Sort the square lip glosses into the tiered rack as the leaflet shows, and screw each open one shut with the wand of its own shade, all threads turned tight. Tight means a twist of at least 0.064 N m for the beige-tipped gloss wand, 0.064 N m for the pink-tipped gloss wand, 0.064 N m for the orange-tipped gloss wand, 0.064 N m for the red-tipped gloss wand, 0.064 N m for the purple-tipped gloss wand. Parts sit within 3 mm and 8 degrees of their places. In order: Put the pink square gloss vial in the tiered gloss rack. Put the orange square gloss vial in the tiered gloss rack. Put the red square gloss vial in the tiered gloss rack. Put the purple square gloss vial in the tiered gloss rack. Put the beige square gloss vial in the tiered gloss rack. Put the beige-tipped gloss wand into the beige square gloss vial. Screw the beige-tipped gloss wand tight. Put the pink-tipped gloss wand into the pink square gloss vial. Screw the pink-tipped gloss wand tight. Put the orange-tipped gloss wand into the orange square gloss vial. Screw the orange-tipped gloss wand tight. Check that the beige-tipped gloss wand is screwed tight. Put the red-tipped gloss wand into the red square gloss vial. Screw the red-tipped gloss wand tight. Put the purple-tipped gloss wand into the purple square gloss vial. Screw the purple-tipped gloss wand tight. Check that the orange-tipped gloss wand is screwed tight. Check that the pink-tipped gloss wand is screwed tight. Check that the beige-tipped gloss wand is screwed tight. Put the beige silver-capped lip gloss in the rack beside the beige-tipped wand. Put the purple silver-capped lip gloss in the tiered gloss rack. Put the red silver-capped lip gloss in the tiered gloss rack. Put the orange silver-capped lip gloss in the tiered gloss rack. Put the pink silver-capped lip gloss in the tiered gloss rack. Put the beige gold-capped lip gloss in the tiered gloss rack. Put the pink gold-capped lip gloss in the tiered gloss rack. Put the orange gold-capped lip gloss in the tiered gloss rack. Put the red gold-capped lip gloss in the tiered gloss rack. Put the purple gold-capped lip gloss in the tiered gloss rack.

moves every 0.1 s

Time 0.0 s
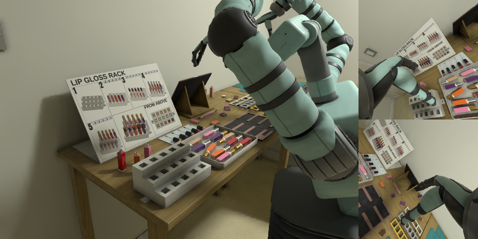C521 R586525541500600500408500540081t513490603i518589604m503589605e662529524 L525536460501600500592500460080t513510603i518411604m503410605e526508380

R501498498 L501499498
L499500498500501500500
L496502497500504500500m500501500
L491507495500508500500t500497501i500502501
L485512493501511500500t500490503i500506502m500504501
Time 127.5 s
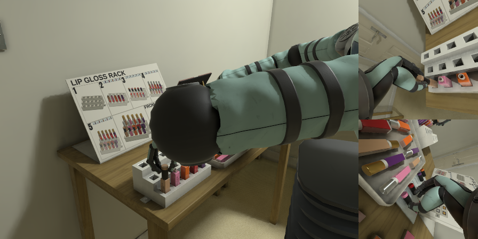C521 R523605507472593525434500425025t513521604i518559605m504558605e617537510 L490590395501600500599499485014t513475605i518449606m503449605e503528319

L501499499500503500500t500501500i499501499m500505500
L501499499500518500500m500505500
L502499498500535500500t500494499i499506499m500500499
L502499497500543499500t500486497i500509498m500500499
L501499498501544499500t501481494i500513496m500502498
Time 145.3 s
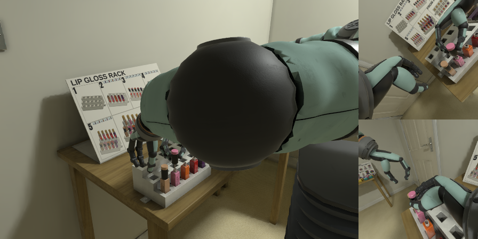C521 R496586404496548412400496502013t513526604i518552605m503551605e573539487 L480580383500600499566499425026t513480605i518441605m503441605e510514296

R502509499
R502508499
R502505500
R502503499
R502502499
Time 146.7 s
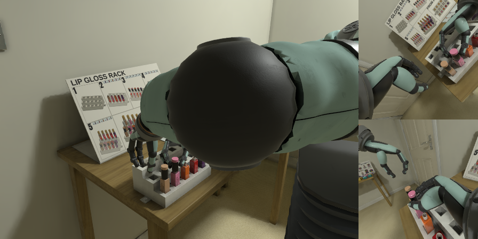C521 R497592404496548412400496502017t514524605i518554605m503553605e576548486 L479580383500600499566499425026t513480605i518441605m503441605e510514296

Rt500495500i500505500m500506500
Rm500506500
Rt499496500
hold
Ri500501500
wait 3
R502496502
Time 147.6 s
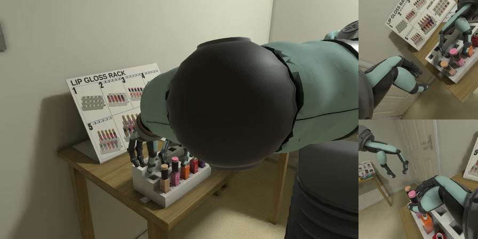C521 R497592404496548412400496502028t513519605i518560605m503560605e576548485 L480580383500600499566499425026t513480605i518441605m503441605e510514296

R502493505
R502489511
R503485515e508496510
R505482516502499501500
R506481515504498502500t500501500i500499500
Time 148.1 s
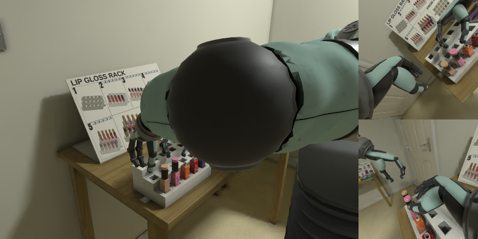C521 R497586410496549413400496502028t513519605i518560605m503560605e578544490 L480580383500600499566499425026t513480605i518441605m503441605e510514296

R509480514508495503500
R511479513513493505500m500499500 L502498500
R512480514515493506500 L503498502500498500500
R511483515515492506500 L505499504500495500500
R509488518515492506500 L508499508500491500500
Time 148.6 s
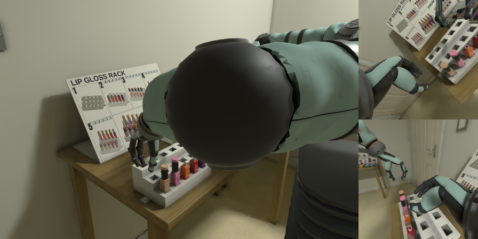C521 R502577419500568426401488489026t513520605i518559605m503559605e580526497 L480580384501600499569499427026t513480605i518441605m503441605e509515297

R506493521515492506500 L511499512500488500500
R503499525515492506500 L513498515500486500500
R501503527515492506500 L513498516500485500500i500501500
R500504527514493506500 L513498515500485500500
R501504527514493506500 L513499514500485501500
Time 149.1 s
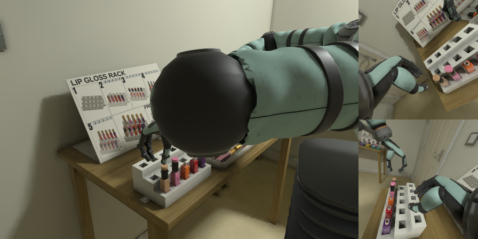C521 R503578434500586449406482470026t513520605i518559605m503559605e586526501 L486580392501600500585499448026t513480605i518442605m503441605e505517306

R501504527515493506500 L514499514500485501500
R501505527515493506500 L514498514500485500500
R501504528515492506500 L513498514500485500500
R501504528515492506500 L513499514500485500500t500499500
R501505527515493506500 L512500513500488500500e497497529
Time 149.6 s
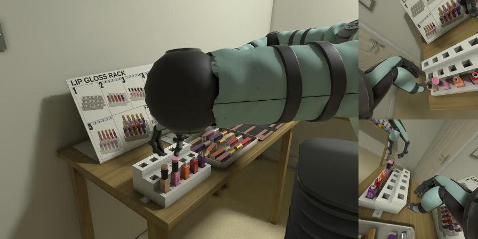C521 R503582451495597475414483451026t513520605i518559605m503559605e590525504 L493580400501600500597499475026t513480605i518442605m503441605e502519322

R501505527515493506500 L510501511500491500500
R501505526515493506500e503496502 L507501507500494500500
R501505526515493506500 L505500503500497500500
R501505526515493506500
R501507525515493506500
